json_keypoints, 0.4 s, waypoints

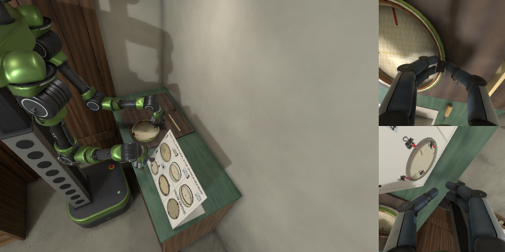R 353 -339 98, 0 -1 -100, -79 -61 0, 13, tips 0 -15 145, 12 15 147, -12 15 147. L 558 -38 44, -10 -1 -99, 99 8 -10, 9, tips 0 13 144, 12 -14 146, -12 -14 146. Base. Camera 253 -890 1035, 38 56 -74, 88 -47 10
{"right": {"points": [353.1, -338.0, 217.6, 366.0, -328.6, 97.5, 339.7, -348.7, 97.6], "thumb": [0.0, -15.3, 145.1], "index": [11.5, 15.0, 146.8], "middle": [-11.5, 14.6, 146.5]}, "left": {"points": [570.9, -36.9, 163.3, 572.9, -36.5, 42.4, 544.0, -38.8, 45.5], "thumb": [0.0, 12.7, 143.7], "index": [11.5, -13.6, 145.8], "middle": [-11.5, -13.6, 145.7]}, "base": [0.0, 0.0, 0.000]}

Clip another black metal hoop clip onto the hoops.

{"right": {"points": [352.1, -337.4, 218.3, 365.2, -327.8, 98.2, 338.5, -348.1, 98.4], "thumb": [0.0, -16.2, 146.0], "index": [11.5, 14.7, 146.1], "middle": [-11.5, 14.5, 146.6]}, "left": {"points": [570.4, -37.2, 167.3, 567.9, -37.5, 46.9, 548.1, -38.9, 49.0], "thumb": [0.0, -9.4, 132.7], "index": [11.5, 7.2, 136.9], "middle": [-11.5, 7.4, 135.6]}, "base": [-0.3, -0.2, 0.000]}
